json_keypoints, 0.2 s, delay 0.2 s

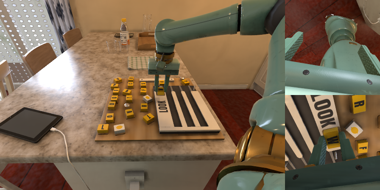R 440 -455 89, 0 2 -100, 72 70 1, 26. L 320 189 315, 0 0 -100, 0 -100 0, 110. Base. Head -45 36. Camera 154 -62 404, 57 -57 -59, -71 -71 0
{"right": {"points": [440.9, -457.9, 208.5, 423.9, -471.0, 88.2, 456.9, -439.1, 88.9]}, "left": {"points": [319.8, 188.8, 435.1, 319.7, 123.9, 315.0, 319.8, 253.9, 315.1]}, "base": [0.0, 0.0, 0.000], "head": [-0.785, 0.628]}

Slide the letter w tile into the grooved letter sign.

{"right": {"points": [479.1, -549.9, 205.9, 472.7, -555.5, 85.8, 486.9, -540.8, 86.1]}, "left": {"points": [320.3, 188.6, 434.8, 320.0, 123.9, 314.7, 320.1, 253.9, 314.9]}, "base": [0.0, -0.1, 0.000]}
